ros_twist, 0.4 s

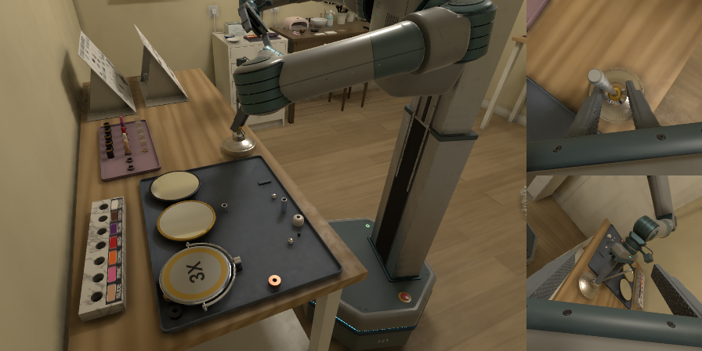R 435 -334 307, -10 94 -33, 61 32 72, 128. L 534 -109 93, 39 -24 -89, -53 -85 0, 39. Base. Camera 561 920 614, -9 -81 -58, -99 11 0

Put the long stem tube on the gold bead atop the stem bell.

right_twist: {linear: {x: 0.000, y: 0.000, z: 0.000}, angular: {x: 0.00, y: 0.00, z: 0.00}}
right_gripper: {position: 0.128}
left_twist: {linear: {x: -0.065, y: 0.047, z: 0.049}, angular: {x: 0.00, y: 0.00, z: 0.00}}
left_gripper: {position: 0.039}
cmd_vel: {linear: {x: 0.000, y: 0.000}, angular: {z: 0.000}}
